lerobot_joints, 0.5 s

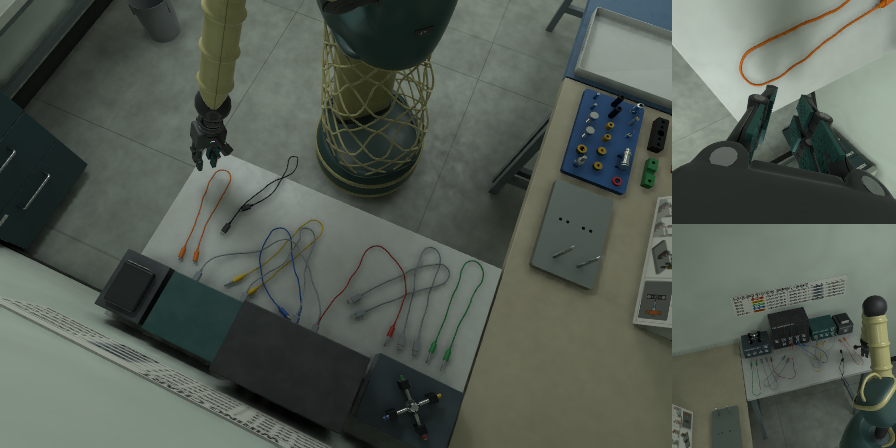R joints 157 22 -57 130 45 1 68, 330 -725 99, 4 -37 -93, 15 -92 37, 29. Torso joints 630. Base. Camera 983 -580 1175, -30 13 -95, 34 94 2
{"j1.pos": 156.5, "j2.pos": 21.8, "j3.pos": -56.6, "j4.pos": 130.5, "j5.pos": 45.1, "j6.pos": 1.3, "j7.pos": 68.2, "grip.pos": 26, "t1.pos": 630.0, "forward.pos": 0.0, "left.pos": 0.0, "turn_left.pos": 0.0}

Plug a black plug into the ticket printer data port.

{"j1.pos": 160.9, "j2.pos": 29.6, "j3.pos": -50.1, "j4.pos": 131.6, "j5.pos": 30.7, "j6.pos": 27.8, "j7.pos": 96.1, "grip.pos": 26, "t1.pos": 630.5, "forward.pos": 0.1, "left.pos": 0.0, "turn_left.pos": 0.0}
